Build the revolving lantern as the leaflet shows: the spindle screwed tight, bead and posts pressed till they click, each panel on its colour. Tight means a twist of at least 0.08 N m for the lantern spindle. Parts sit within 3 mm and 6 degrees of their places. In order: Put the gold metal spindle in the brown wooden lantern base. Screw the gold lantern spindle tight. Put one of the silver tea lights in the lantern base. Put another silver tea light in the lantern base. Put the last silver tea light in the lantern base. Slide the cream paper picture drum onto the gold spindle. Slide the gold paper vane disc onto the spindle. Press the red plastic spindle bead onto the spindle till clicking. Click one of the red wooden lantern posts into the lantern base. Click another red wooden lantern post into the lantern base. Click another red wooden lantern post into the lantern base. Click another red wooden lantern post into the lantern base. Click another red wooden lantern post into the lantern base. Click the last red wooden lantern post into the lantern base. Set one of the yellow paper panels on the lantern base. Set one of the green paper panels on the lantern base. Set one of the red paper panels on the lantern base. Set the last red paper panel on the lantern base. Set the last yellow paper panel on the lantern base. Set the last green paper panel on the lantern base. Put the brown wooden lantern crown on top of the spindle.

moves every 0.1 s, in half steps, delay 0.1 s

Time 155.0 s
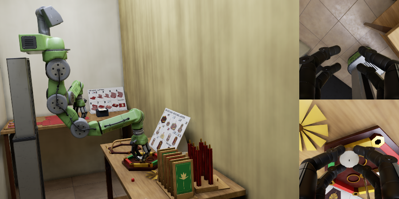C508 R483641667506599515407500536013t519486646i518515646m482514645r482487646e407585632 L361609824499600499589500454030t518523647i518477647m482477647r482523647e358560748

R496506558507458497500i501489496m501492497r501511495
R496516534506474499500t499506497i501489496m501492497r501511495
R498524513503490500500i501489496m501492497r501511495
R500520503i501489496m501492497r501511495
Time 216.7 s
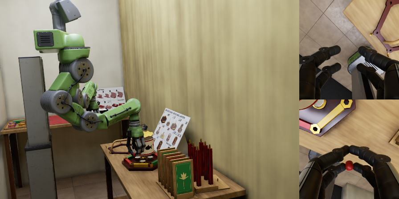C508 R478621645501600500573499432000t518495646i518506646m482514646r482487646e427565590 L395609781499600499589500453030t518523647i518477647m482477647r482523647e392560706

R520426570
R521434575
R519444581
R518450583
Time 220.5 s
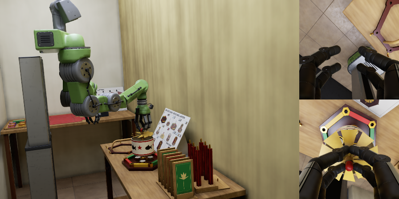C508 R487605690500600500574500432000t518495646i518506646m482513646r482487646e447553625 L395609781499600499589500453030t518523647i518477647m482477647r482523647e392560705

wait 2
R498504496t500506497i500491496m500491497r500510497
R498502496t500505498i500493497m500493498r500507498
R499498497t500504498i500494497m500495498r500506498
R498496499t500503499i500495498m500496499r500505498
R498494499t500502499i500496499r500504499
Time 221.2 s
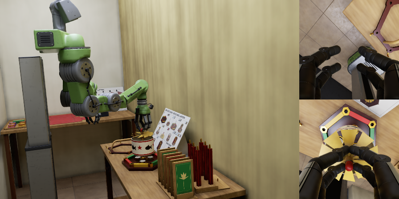C508 R487605690500600499574500432000t518495646i518507646m482514646r482487646e447553625 L395609781499600499589500453030t518523647i518477647m482477647r482523647e392560705

R498492496i500497499m500496499
Rt500502499m500497499r500503499
hold
R498496499t500502499i500497499
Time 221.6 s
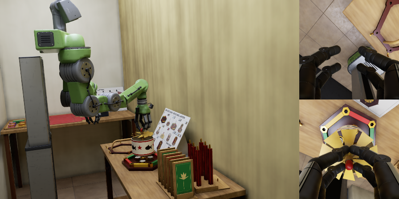C508 R487605690500600500574500432000t518494647i518507647m482514646r482486647e447553625 L395609781499600499589500453030t518523647i518477647m482477647r482523647e392560705

hold
Rt500501499i500498499m500497499r500503499
R500496497t500496500i500503500m500501500r500499499
R500492497t500486500i500513500m500508500r500492499
R501476496t500480500i500519500m500513500r500487500
R501462491500504500500t500483500i500517500
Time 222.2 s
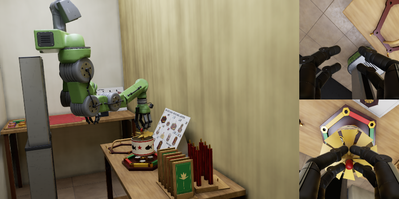C508 R487603690500600500574500433012t518485647i518514646m482518646r482482646e447551625 L395609781499600499589500453030t518523647i518477647m482477647r482523647e392560705

R514460476500516500500
R526470455500530500500
R544478433500542500500
R555484417499550502500
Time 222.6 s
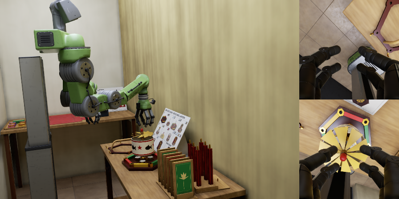C508 R492596684500600500562500422039t518472647i518527646m482527646r482473647e448550621 L395609781499600499589500453030t518523647i518477647m482477647r482523647e392560705

R558492409499554502500
R558498409500556500500
R560500410498556499500
R559498412497554501500
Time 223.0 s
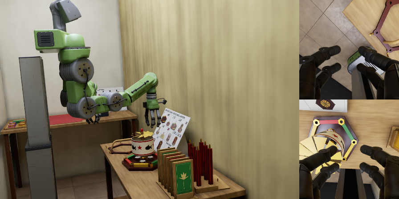C508 R505595665499600501527501404039t518472646i518528646m482528646r482473647e452552612 L395609781499600499589500453030t518523647i518477647m482477647r482523647e392560705

R563500412497556500500
R565504414500556500500
R566508412498554499500
R566508412498552499500
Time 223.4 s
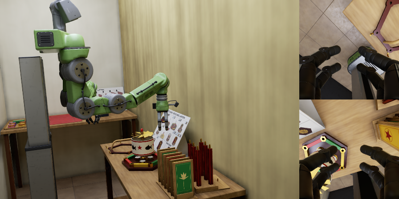C508 R519595647499600501486501401039t518472646i518528646m482528646r482473647e458553605 L395609781500600499589500453030t518523647i518477647m482477647r482523647e392560706

R566506412498554499500
R563504412500554497500
R562504414500552497500
R559506419498550499500
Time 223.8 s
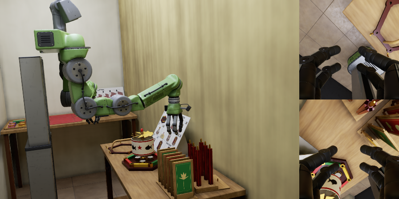C508 R533597629499600501448500415039t518472646i518528646m482528646r482473647e465554600 L395609781499600499589500453030t518523647i518477647m482477647r482523647e392560706

R550510432500542500500
R537516450501532498500
R519524472500518497500
R507528490
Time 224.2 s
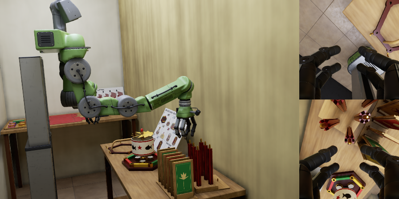C508 R543600616499600501426500433039t518472646i518528646m482528646r482473647e471555596 L395609781499600499589500453030t518523647i518477647m482477647r482523647e392560706

R498522499
R497514500500500500500
hold
hold
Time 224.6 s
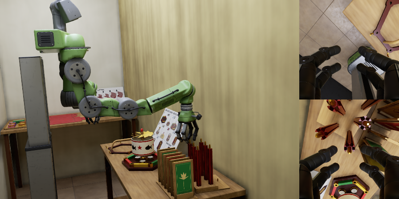C508 R544604616499600500425500434039t518472646i518528646m482528646r482473647e471557596 L395609781499600499589500453030t518523647i518477647m482477647r482523647e392560706

hold
R497512501501502498500t500505500i500495500m500495500r500505500
R497524505
R495524504500502500500t500505500i500495500r500505500
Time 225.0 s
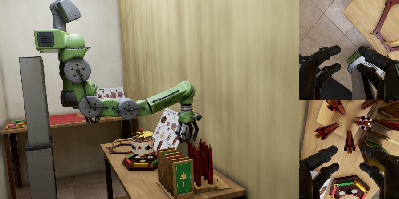C508 R544606617500600501425500434035t518475646i518526646m482526646r482475647e471559596 L395609781499600499589500453030t518523647i518477647m482477647r482523647e392560706

R497516501t500505500i500495500m500495500r500505500
R497510500t500505500i500495500r500505500
Rt500505500i500495500m500495500r500505500
Rt500505500i500495500m500495500r500505500
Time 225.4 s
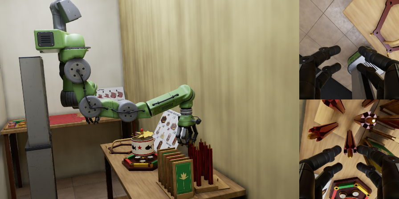C508 R543610618500600500424500435022t518481646i518520646m482520646r482481647e470560596 L395609781499600499589500453030t518523647i518477647m482477647r482523647e392560706

Rt500505500i500498500m500495500r500505500
Rt500499500i500500499m500495500r500505500
Rm500495500r500505500
R500500497i500499500m500495500r500505500
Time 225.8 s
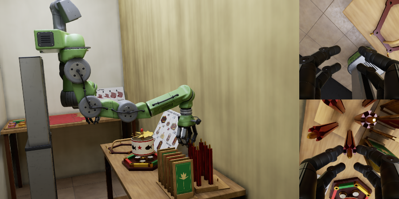C508 R543610618500600500424500435021t518482647i518520647m482515646r482486647e470560596 L395609781499600499589500453030t518523647i518477647m482477647r482523647e392560706

Ri500500501m500495500r500506500
Ri500501500m500495500r500506500
Rm500495500r500506500
Rm500495500
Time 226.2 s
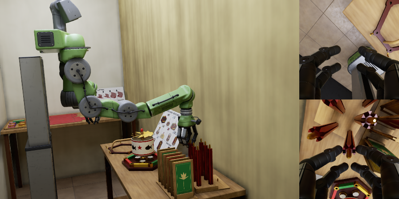C508 R543610617500600500424500435022t518481647i518520647m482509647r482493647e470560596 L395609781499600499589500453030t518523647i518477647m482477647r482523647e392560706

Rt500503499i500495499m500497499r500504498
Rt500509497i500487496m500489494r500512494
Rt500505500i500496500m500497499r500502499
Rt500505499i500495499m500492497r500508497
Rt500510496i500487495m500484493r500516492
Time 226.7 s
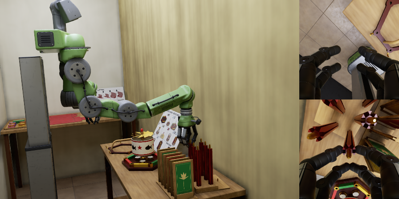C508 R543610617500600500424500435019t518484647i518519647m482507647r482494647e470560596 L395609781499600499589500453030t518523647i518477647m482477647r482523647e392560706

Rt500514493i500478490m500478488r500523487
R497498498
R497490498t500514494i500478491m500478488r500523488
R498480496
R497468493
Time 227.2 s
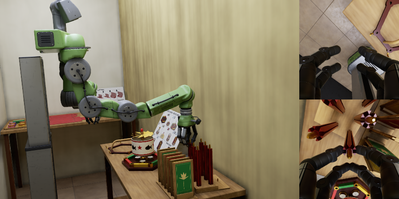C508 R543609617500600501424500435017t518485646i518517646m482506646r482496646e470559596 L395609781499600499589500453030t518523647i518477647m482477647r482523647e392560706

R497460493
R498456496
R500460497
R500474497
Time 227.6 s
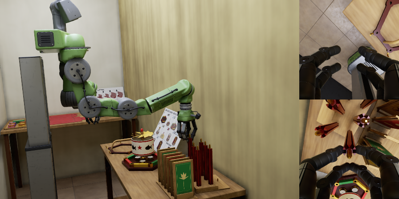C508 R543600617500600501424501435017t518485646i518517646m482506646r482496647e471555596 L395609781499600499589500453030t518523647i518477647m482477647r482523647e392560706

hold
R498498499
R498500499
R496500502
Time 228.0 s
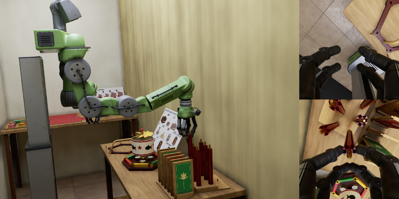C508 R543599617500600500424500435017t518485646i518517646m482506646r482496647e471554596 L395609781499600499589500453030t518523647i518477647m482477647r482523647e392560706

R491500520500498500500
R484498545500496500500
R475498568500496500500
R465496585500494500500
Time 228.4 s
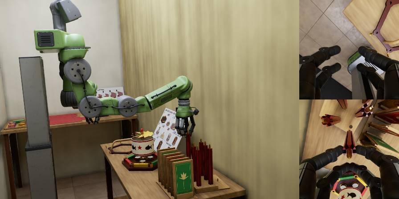C508 R540599626500600500426500433017t518485646i518517646m482506646r482496647e470555600 L395609781499600499589500453030t518523647i518477647m482477647r482523647e392560706

R461500595500492500500
R461502595502492501500
R461500595502492501500
R461496595503492500500
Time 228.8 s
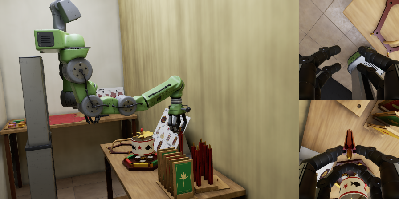C508 R532599647499600500430499429017t518485646i518517646m482506646r482496647e467555609 L395609781499600499589500453030t518523647i518477647m482477647r482523647e392560706

R457496594503494500500
R454496595500494500500
R452496593500492500500
R455496593503492499500
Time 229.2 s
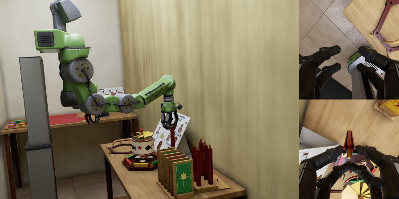C508 R522598667499600500434499425017t518485646i518517646m482506646r482496647e465553619 L395609781499600499589500453030t518523647i518477647m482477647r482523647e392560705

R453496592503494500500
R453496589503494499500
R452496586502494501500
R448498586502494501500
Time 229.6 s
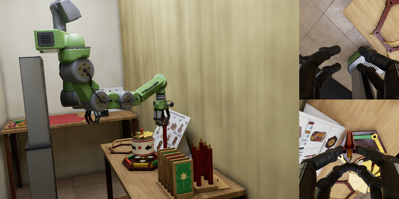C508 R512598687499600500437499422017t518485646i518517646m482506646r482496647e463551630 L395609781499600499589500453030t518523647i518477647m482477647r482523647e392560705

R443496585503494499500
R439498584503494500500
R430498576
R422500563501498498500
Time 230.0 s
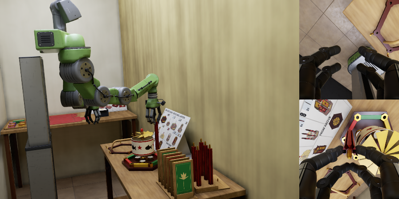C508 R499598706499600500440499420017t518485646i518517646m482506646r482496647e458547641 L395609781499600499589500453030t518523647i518477647m482477647r482523647e392560705

R412500549501500498500
R406500537
R408500524500504500500
R419500512500504500500
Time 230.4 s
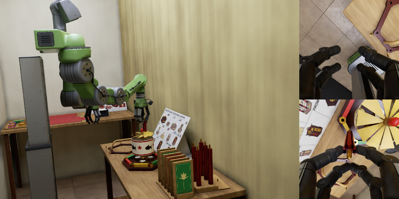C508 R480599715500600500439500420017t518485646i518517646m482506646r482496647e449549645 L395609781499600499589500453030t518523647i518477647m482477647r482523647e392560705

R443506504
R468510500500502500500
R484508499
R491506499
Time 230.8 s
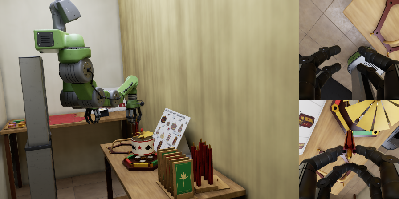C508 R472600716500600500438500421017t518485646i518517646m482506646r482496647e444551644 L395609781499600499589500453030t518523647i518477647m482477647r482523647e392560705

R494504498
R495500497
hold
hold
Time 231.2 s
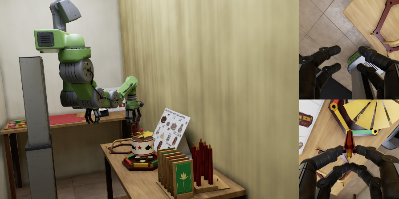C508 R471601716500600500438500421017t518485646i518517646m482506646r482496647e444552644 L395609781499600499589500453030t518523647i518477647m482477647r482523647e392560705

hold
hold
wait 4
R498500499
R499504502
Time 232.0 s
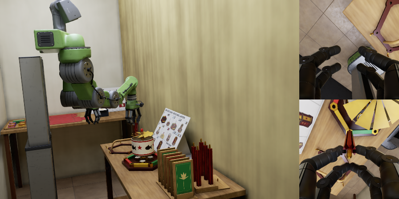C508 R471601716500600500438500421017t518485646i518517646m482506646r482496647e444552644 L395609781499600499589500453030t518523647i518477647m482477647r482523647e392560705

R499506502
R497508500
R496508499
R497508498
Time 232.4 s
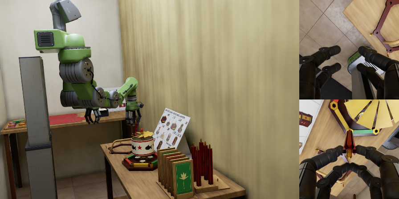C508 R471603717500600500438500421017t518485646i518517646m482506646r482496647e444552645 L395609781499600499589500453030t518523647i518477647m482477647r482523647e392560705

R498508496
R499508494
R499510494
R498512496
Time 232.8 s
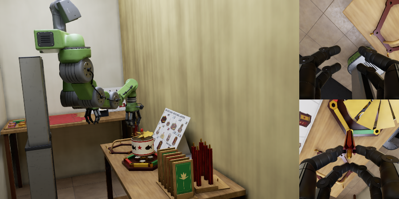C508 R471606716500600500438500421017t518485646i518517646m482506646r482496647e444553644 L395609781499600499589500453030t518523647i518477647m482477647r482523647e392560705

R497512498
R497512498
R497514498500498500500
R497516498
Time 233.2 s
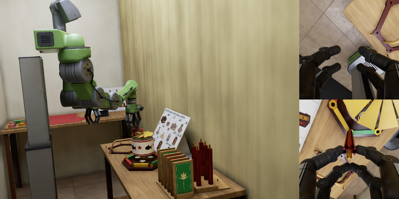C508 R471607716500600500438500421016t519485646i518517646m482506646r482496647e443554645 L395609781499600499589500453030t518523647i518477647m482477647r482523647e392560705

hold
hold
R498512496
hold
Rt500511496i500482493m500480490r500520489
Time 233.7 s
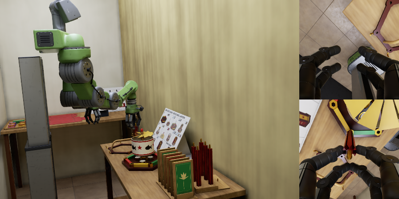C508 R471608717501600500439500421017t519485646i518518646m482506646r482496647e443554645 L395609781499600499589500453030t518523647i518477647m482477647r482523647e392560705

R499508494t500508497i500486495m500485493r500516492
R499504494t500505499i500489497m500488495r500512495
R499498494t500504499i500492498m500490496r500510496
R499494494t500503499i500493498m500491496r500509496
R500490497i500494499m500492497r500508497
R498488499t500503499i500495499m500493498r500507497
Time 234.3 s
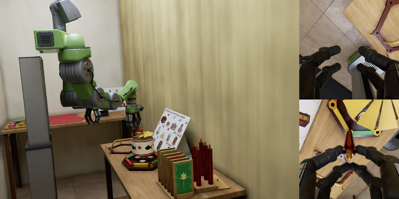C508 R471607716500600500439500421019t519484646i518518646m482507647r482495647e444554644 L395609781499600499589500453030t518523647i518477647m482477647r482523647e392560705

R498486499t500502500i500495499m500494498r500506498
R500488497
Rt500501500i500496499m500494498r500505498
hold
